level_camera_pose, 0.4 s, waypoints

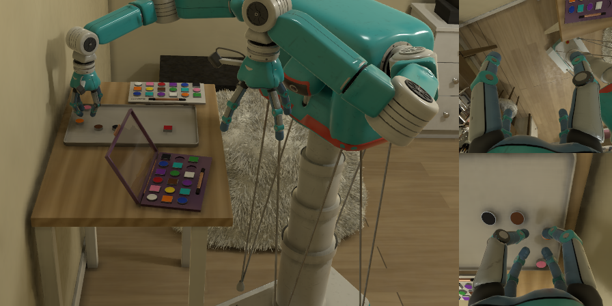R -365 859 1616, 1 100 0, -76 1 66, 33, tips 0 -23 123, 23 0 123, 0 24 124, -23 0 123. L 86 552 1045, 0 100 0, -54 0 84, 126, tips 0 73 123, 73 0 123, 0 -73 123, -73 0 123. Base. Camera 911, 3 52 85, 100 -6 0
R409715654501600500424501566033t500500500i500500500m500500500r500500500 L521638511500600500446500584126t500500500i500500500m500500500r500500500 B500500500

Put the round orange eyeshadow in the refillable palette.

R403718654500600500424500565034i499500500m500499500 L522638511
